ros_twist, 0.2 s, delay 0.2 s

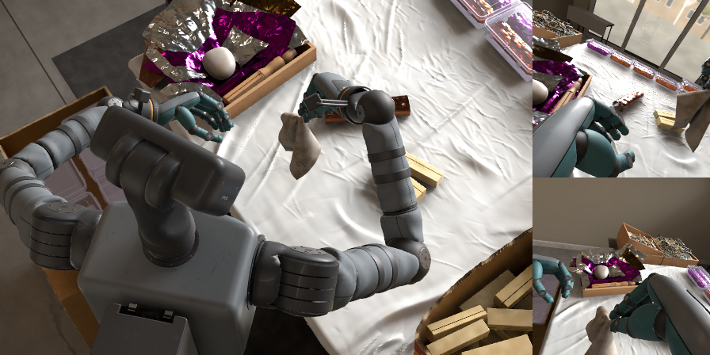R 492 -95 261, -5 44 -90, 92 36 12, 0, tips 15 40 126, 23 52 126, 4 50 126, -13 47 122, -28 49 109. L 492 83 155, -23 -84 -50, -97 26 0, 22, tips 15 -28 124, 21 -65 125, 4 -66 125, -12 -66 122, -28 -68 109. Camera -466 -324 1605, 51 17 -85, 23 -97 -6

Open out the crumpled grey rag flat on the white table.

right_twist: {linear: {x: 0.000, y: 0.000, z: 0.000}, angular: {x: 0.00, y: 0.00, z: 0.00}}
right_gripper: {position: 0.000}
right_thumb: {thumb_x: 0.000, thumb_y: 0.000, thumb_z: 0.000}
right_index: {index_x: 0.000, index_y: 0.000, index_z: 0.000}
right_middle: {middle_x: 0.000, middle_y: 0.000, middle_z: 0.000}
right_ring: {ring_x: 0.000, ring_y: 0.000, ring_z: 0.000}
right_little: {little_x: 0.000, little_y: 0.000, little_z: 0.000}
left_twist: {linear: {x: 0.007, y: -0.050, z: 0.001}, angular: {x: -0.27, y: 0.05, z: -0.04}}
left_gripper: {position: 0.022}
left_thumb: {thumb_x: 0.000, thumb_y: 0.000, thumb_z: 0.000}
left_index: {index_x: 0.000, index_y: 0.000, index_z: 0.000}
left_middle: {middle_x: 0.000, middle_y: 0.000, middle_z: 0.000}
left_ring: {ring_x: 0.000, ring_y: 0.000, ring_z: 0.000}
left_little: {little_x: 0.000, little_y: 0.000, little_z: 0.000}
